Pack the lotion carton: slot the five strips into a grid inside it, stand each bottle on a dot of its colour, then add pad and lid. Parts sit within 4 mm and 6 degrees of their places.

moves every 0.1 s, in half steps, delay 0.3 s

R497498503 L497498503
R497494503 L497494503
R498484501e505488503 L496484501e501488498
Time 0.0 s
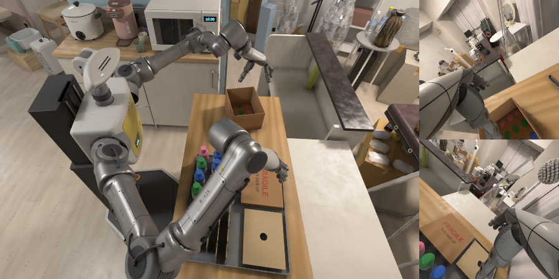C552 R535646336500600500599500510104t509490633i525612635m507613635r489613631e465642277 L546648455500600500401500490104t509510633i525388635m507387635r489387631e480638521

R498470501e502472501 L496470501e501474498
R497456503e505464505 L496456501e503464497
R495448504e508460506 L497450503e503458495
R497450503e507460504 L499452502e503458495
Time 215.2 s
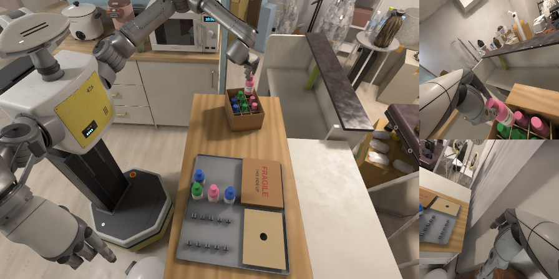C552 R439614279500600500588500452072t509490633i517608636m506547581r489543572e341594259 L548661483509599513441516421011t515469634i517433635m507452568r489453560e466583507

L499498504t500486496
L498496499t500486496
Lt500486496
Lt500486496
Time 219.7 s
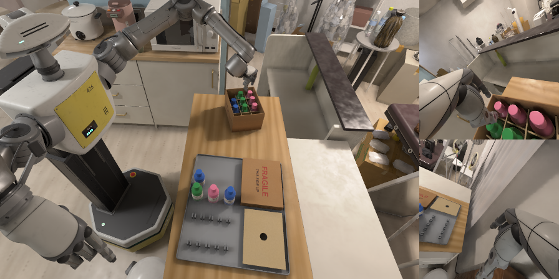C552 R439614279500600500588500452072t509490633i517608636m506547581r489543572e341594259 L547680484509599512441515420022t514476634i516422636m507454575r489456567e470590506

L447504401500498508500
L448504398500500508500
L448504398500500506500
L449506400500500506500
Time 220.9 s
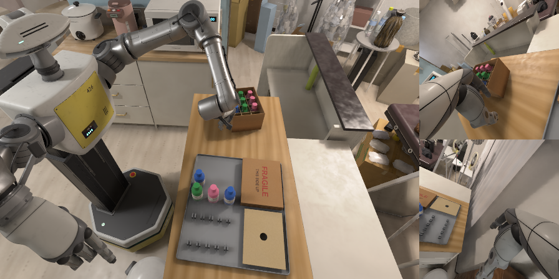C552 R439614278500600500588500452072t509490633i517608636m506547581r489543572e341594259 L515683420495599513440507420023t514477634i516422636m507454580r489456571e483589462

L450504404500500506500
L449504402500500506500
L450504404498500507500
L451504410497500505500
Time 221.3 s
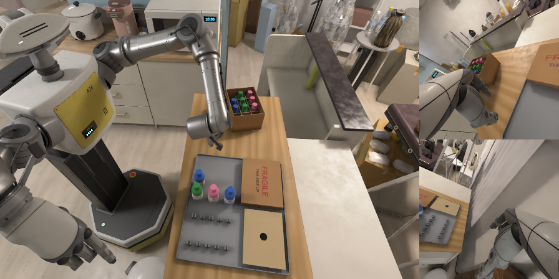C552 R439614278500600500588500452072t509490633i517608636m506547581r489543572e341594259 L503684396490599513441504420023t514477634i516422636m507454580r489456571e483593443

L456504419499500504500
L468502440
L479500464499500502500
L490498486
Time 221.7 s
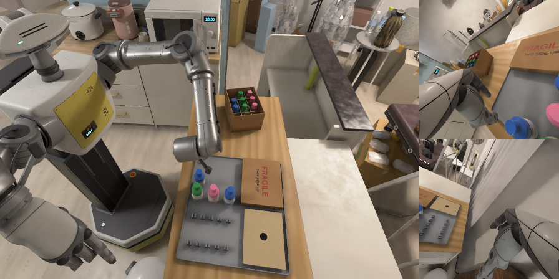C552 R439614278500600500588500452072t509490633i517608636m506547581r489543572e341594259 L492685374485598513441502419023t514477634i516422636m507454580r489456571e479598424

hold
hold
L499498502
L499500502
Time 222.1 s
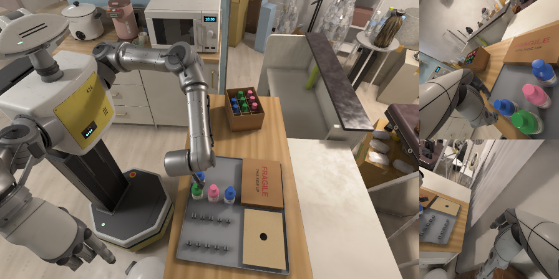C552 R439614278500600500588500452072t509490633i517608636m506547581r489543572e342594259 L487685364483598513441501419023t514477634i516422636m507454580r489456571e476601415

L501506502
L501512504
L501522504498502501500
L501530504
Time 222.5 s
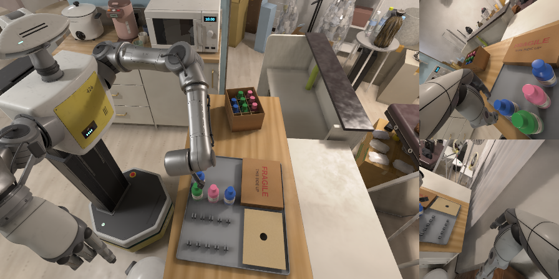C552 R439614278500600500588500452072t509490633i517608636m506547581r489543572e341594259 L487686364483598513441500419023t514477634i516422636m507454580r489456571e476601415

L499526504499500498500
L499516502
L499506502
hold
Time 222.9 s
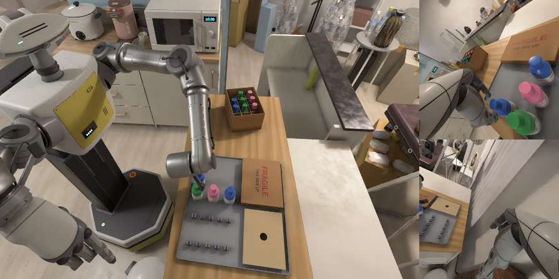C552 R439614278500600500588500452072t509490633i517608636m506547581r489543572e341594259 L487690364483598512440499420023t514477634i516422636m507454580r489456571e477604415

Lt500498500i500502500
Lt501495500i500506500
hold
Lt501496500i500506500
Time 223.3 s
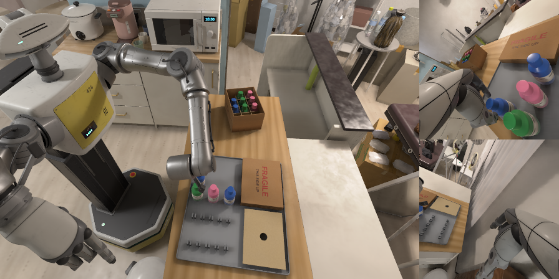C552 R439614278500600500588500452072t509490633i517608636m506547581r489543572e341594259 L487693365484598512440500420023t514477634i516422636m507454580r489456571e477605415

Lt501497500i500506500
Lt501497500i500506500
L497500503t500497500i500506499
Lt501496500i500502499
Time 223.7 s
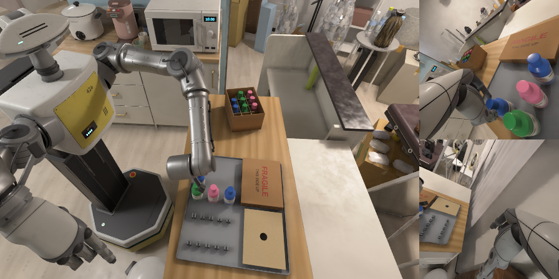C552 R439614278500600500588500452072t509490633i517608636m506547581r489543572e341594259 L487693365484598512440500420015t515472634i517428636m507454580r489456571e477605415

Lt500497499i500505498
L499498502t500492498i501510498m500500497r500500498
Lt501487496i502516495r500500497
Lt501486496m500500496r500500497
Lt501486496m500500497r500500497
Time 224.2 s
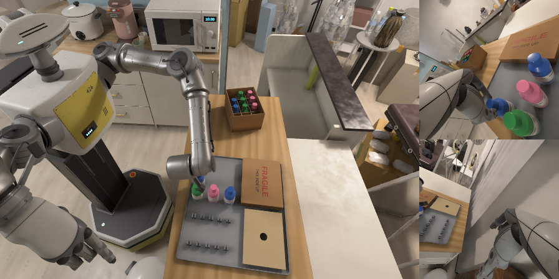C552 R439614278500600500588500452072t509490633i517608636m506547581r489543572e341594259 L487693365484598512440500420011t515469634i517431635m507453580r489456571e477605415

Lt501485496i502514496m500500497r500500497
Lt501485496m500500497r500500497
Lt501485496m500500497r500499497
Lt501486496m500500497r500499497
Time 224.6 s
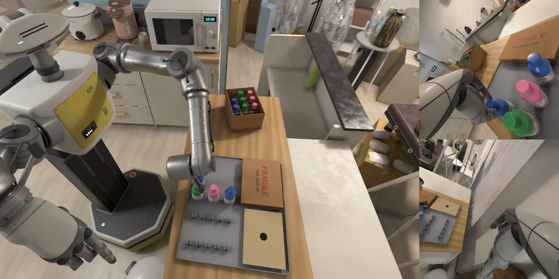C552 R439614278500600500588500452072t509490633i517608636m506547581r489543572e341594259 L487693365484598512440500420010t515469634i517433635m507453576r489456568e477605415

Lt501486496m500500497r500499497
Lt501486496m500500497r500499497
Lt501486496m500500497
L499498504t501486496m500499497r500499498
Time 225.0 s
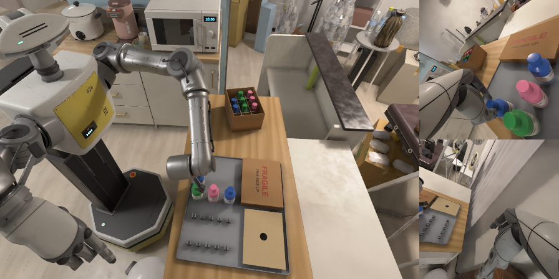C552 R439614278500600500588500452072t509490633i517608636m506547581r489543572e341594259 L487693365484598512440500420010t515469634i517433636m507453573r489456564e477605415

Lt501486496r500499499
Lt501486496
Lt501486496m500499499
Lt500486496
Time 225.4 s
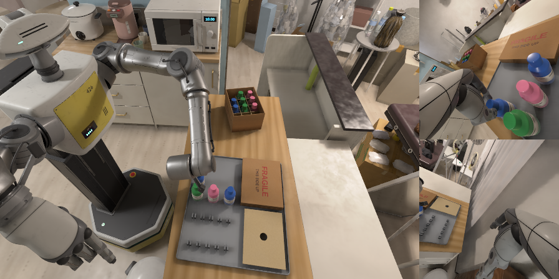C552 R439614278500600500588500452072t509490633i517608636m506547581r489543572e341594259 L487693365484598512440500420010t515469634i517433636m507453569r489454561e477605415

L499490502t500486496
L497478503t500486496
L497454503t500486496
L499428504t500486496e491456505
L499406504t500486496e478426502
L499396504t500486496e472420504
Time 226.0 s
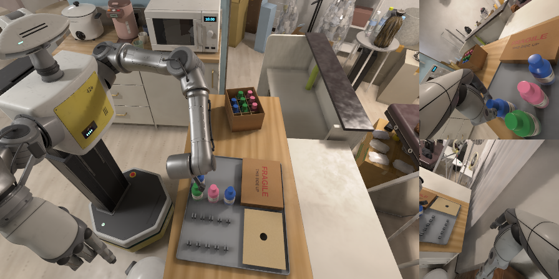C552 R439614278500600500588500452072t509490633i517608636m506547581r489543572e341594259 L487691365484598512440500420011t515469634i517433636m507451567r489454560e477604415

L504400522t500486496e473420516
L512416549t500486496e486430539
L521440575t500486496e502448564
L529472596t500486496
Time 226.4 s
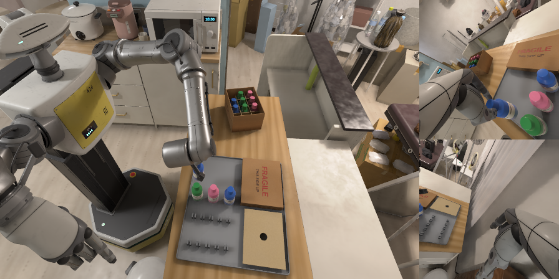C552 R439614278500600500588500452072t509490633i517608636m506547581r489543572e341594259 L487672365484598512440500420011t515469634i517433636m507451567r489454560e473589417

L532492603t500486496
L532498603t500486496
L530498604t500486496
L530498604t500486496
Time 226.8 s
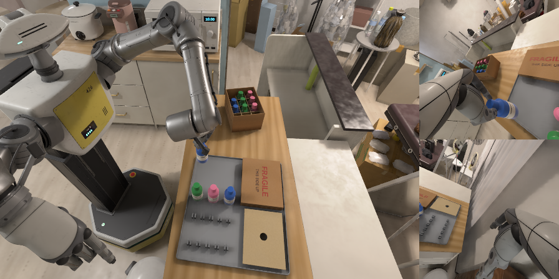C552 R439614278500600500588500452072t509490633i517608636m506547581r489543572e342594259 L492660379484598512440500420011t515469634i517433636m507451567r489454560e473577432

L530500604t500486496e502492580
L530500604t500486496e498494580
L530498604t500486496e495498583
L530500604t500486496e492502581
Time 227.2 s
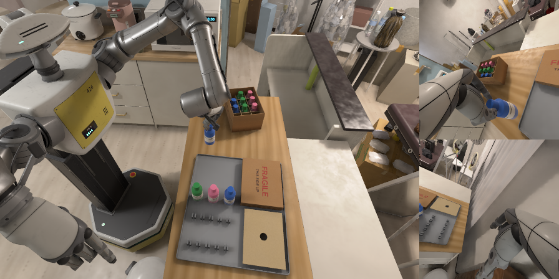C552 R439614278500600500588500452072t509490633i517608636m506547581r489543572e341594259 L499660402484598512440500420011t515469634i517433636m507451567r489454560e476574452

L530498604t500486496e487502579
L530498604t500486496e485504577
L530498604t500486496e486516581
L530500604t500486496
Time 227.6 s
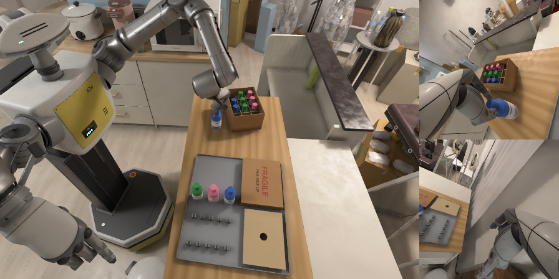C552 R439614278500600500588500452072t509490633i517608636m506547581r489543572e341594259 L506660424483598512440499420011t515469634i517433636m507451567r489454560e474573472

L530500604t500486496
L529498602t500486496
L529498602t500486496
L530498604t500486496
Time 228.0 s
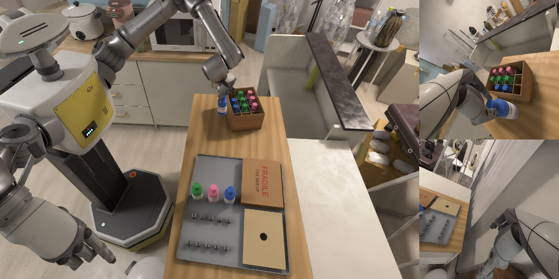C552 R439614278500600500588500452072t509490633i517608636m506547581r489543572e341594259 L513660444483598512440499420011t515469634i517433636m507451567r489454560e470575491

L529500600t500486496
L526500592t500486496e475510543
L521498575t500486496
L514496550t500486496
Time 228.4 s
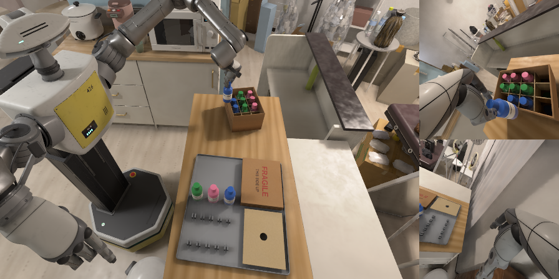C552 R439614279500600500588500452072t509490633i517608636m506547581r489543572e341594259 L521661469483598512440499420011t515469634i517433636m507451567r489454560e464579506

L506498527t500486496
Lt500486496
Lt500486496
Lt500486496
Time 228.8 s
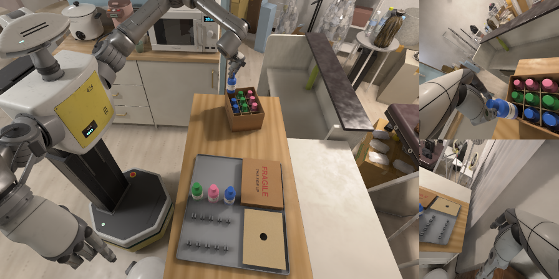C552 R439614279500600500588500452072t509490633i517608636m506547581r489543572e341594259 L526661485483598512440499420011t515469634i517433636m507451567r489454560e459581515

Lt500486496
Lt499486496
Lt499486496
L498498499t499486496
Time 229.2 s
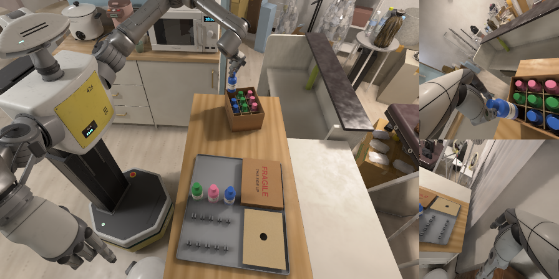C552 R439614279500600500588500452072t509490633i517608636m506547581r489543572e341594259 L526661486484598512440500420011t515469634i517433636m507451567r489454560e459581515

Lt499486496
Lt499486496
Lt499486496
Lt499486496
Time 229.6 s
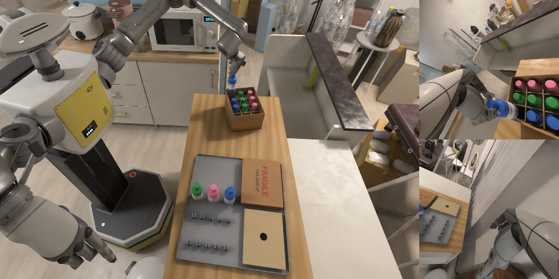C552 R439614279500600500588500452072t509490633i517608636m506547581r489543572e341594259 L526661486484598512440500420011t515469634i517433636m507451567r489454560e459581515

L499498502t499486496
L500508506t499486496
L501520510t499486496
L500540508t499486496
L499556504t499486496
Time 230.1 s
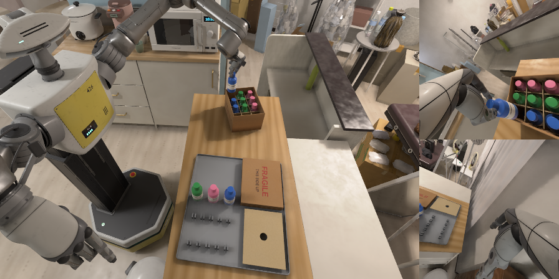C552 R439614279500600500588500452072t509490633i517608636m506547581r489543572e341594259 L526661486484598512440500420011t515469634i517433636m507451567r489454560e459581515

L498556501t499486496
L498554499500500500500t499486496
L498562499t499486496e526520482
L498570501t499486496e527524480
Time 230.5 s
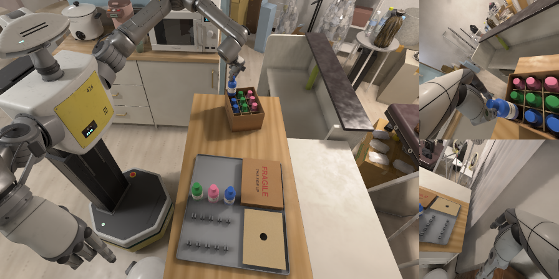C552 R439614279500600500588500452072t509490633i517608636m506547581r489543572e341594259 L527670488483598512440500420011t515469634i517433636m507451567r489454560e461584515

L498564501t499486496
L498552501t499486496
L498534501t499486496
L498520501t499489498i502511497
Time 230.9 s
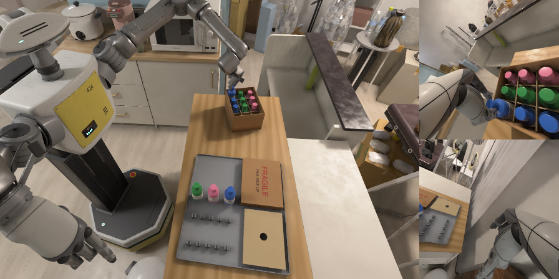C552 R439614279500600500588500452072t509490633i517608636m506547581r489543572e341594259 L527684487483598512440500420011t515469634i517433636m507451567r489454560e466589512

L496508501t500496499i501504499
L498500501t500501500i500499500
hold
Lt500501500
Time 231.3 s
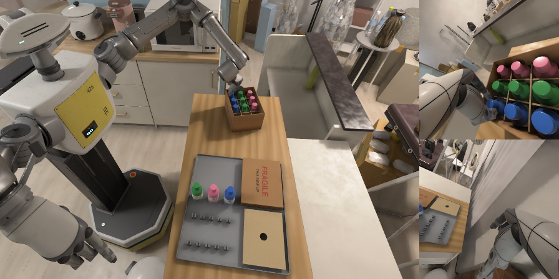C552 R439614279500600500588500452072t509490633i517608636m506547581r489543572e341594259 L527693487483598512441500420011t515469634i517433636m507451567r489454560e469593510

Lt500501500i500499500
Lt500503500i500497500
Lt499504500i499496500
Li499496500
Lt499505500i499495500
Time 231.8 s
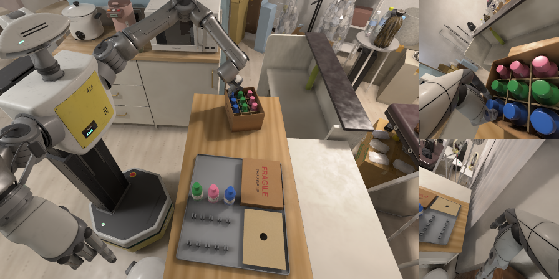C552 R439614279500600500588500452072t509490633i517608636m506547581r489543572e341594259 L527693487483598512441500420013t515471634i517432636m507451567r489454560e469593510

hold
Lt499505500i499494500
Lt499506500
hold
Lt499507501i499493501
Lt499505501m500502513r500503511
Lt499501501i500498501
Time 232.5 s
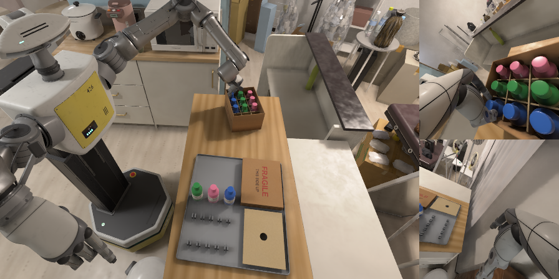C552 R439614278500600500588500452072t509490633i517608636m506547581r489543572e341594259 L527693487483598512440500420015t515472633i517430635m507451567r489454560e469593510

L495498504t500494500i501504499m500501508r500502507
L497486503t500489498i501510497m500499498r500499498
L496468501t501491498i501508498m500500497r500500497
L497442488t500496499i500502499r500500499
L496428470t499503500i500495501m500500502r500501503
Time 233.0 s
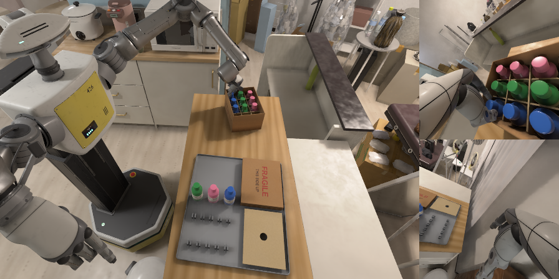C552 R439614278500600500588500452072t509490633i517608636m506547581r489543572e341594259 L527693487483598512440500420013t515471633i517430635m507453579r489457570e469593510

L493448433498500499500t498508501i499491501r500500504
L493482402496500499500t498509501i499491501m500500502e532486443
L494502391494500500500t499506501m499500502e540494430
L493504390494500500500m499500502
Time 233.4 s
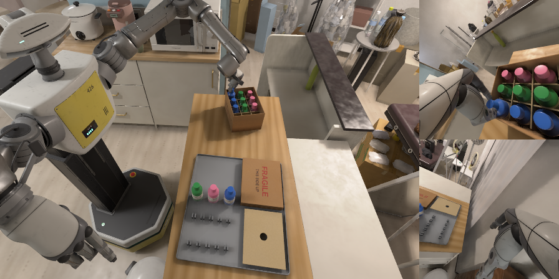C552 R439614279500600500588500452072t509490633i517608636m506547581r489543572e341594259 L527683484484598512441500420010t516468633i517431634m507453576r489457568e466588511

L491504390494500500500
L490504393493500498500m500500501
L490504391491498498500
L492504392491498498500
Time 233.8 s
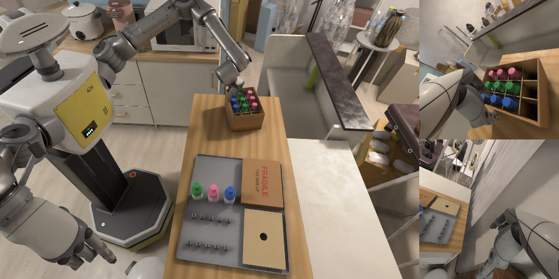C552 R440614278500600500588500452072t509490633i517608636m506547581r489543572e341594259 L525681461485598508440497420023t514477634i516422635m506453579r489456571e473587498

L492504392493500498500e526508416
L492504392493500498500e521508413
L492502392493500498500
L490502393493500498500
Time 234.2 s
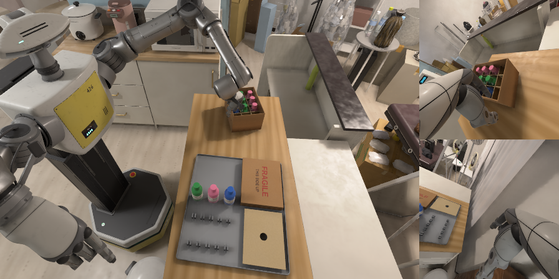C552 R439614279500600500588500452072t509490633i517608636m506547581r489543572e341594259 L524682437486599503441494419023t514477634i516422635m507453580r489456571e480589482

L490504393493500498500
L493506394491500498500
L493504394491500498500
L491504395493500498500
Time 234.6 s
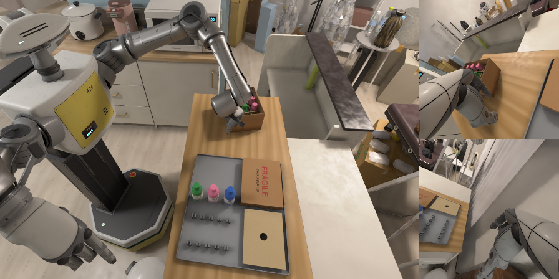C552 R439614278500600500588500452072t509490633i517608636m506547581r489543572e341594259 L522683412487599499441492419023t514477634i516422635m507453580r489456571e484591463

L490504393493500498500
L492502392493500498500
L493502394493500496500
L493504394491500496500
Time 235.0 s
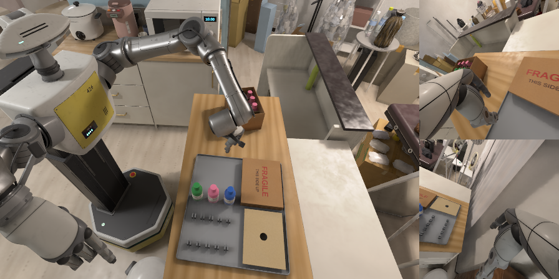C552 R439614278500600500588500452072t509490633i517608636m506547581r489543572e341594259 L520684387488599495442489420023t514477634i516422635m507453580r489456571e484596444

L492504400
L493504410493500498500
L493502433
L497500461495500497500
